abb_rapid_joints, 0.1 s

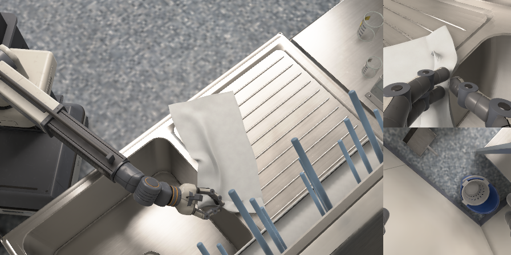R joints -18 109 225 0 -109 -72, 629 23 1023, 0 0 -100, 0 100 0, 126, tips 0 -75 146, 12 74 147, -12 74 147. L joints 57 91 237 -42 -49 130, 393 926 935, -6 83 -55, 98 -5 -19, 0, tips 0 10 147, 12 -5 148, -12 -9 147. Torso joints 548. Camera 808 888 2418, -41 -4 -91, -9 100 0
T_ROB_R: MoveAbsJ [-18.4,109.0,225.1,0.0,-109.1,-71.6], vmax, fine, tool0;
T_ROB_R: g_MoveTo 126.1;
T_ROB_R: Set_thumb [0.0,-74.9,145.6];
T_ROB_R: Set_index [11.5,73.6,146.7];
T_ROB_R: Set_middle [-11.5,73.6,146.7];
T_ROB_L: MoveAbsJ [57.1,91.1,236.8,-41.8,-49.0,130.0], vmax, fine, tool0;
T_ROB_L: g_MoveTo 0.0;
T_ROB_L: Set_thumb [0.0,9.8,146.8];
T_ROB_L: Set_index [11.5,-5.3,148.1];
T_ROB_L: Set_middle [-11.5,-9.1,147.1];
Set_torso [548.0];

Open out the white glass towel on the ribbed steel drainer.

T_ROB_L: MoveAbsJ [57.2,91.1,237.4,-41.7,-48.9,129.9], vmax, fine, tool0;
T_ROB_L: Set_thumb [0.0,-0.2,143.0];
T_ROB_L: Set_index [11.5,3.7,144.3];
T_ROB_L: Set_middle [-11.5,-3.2,144.8];
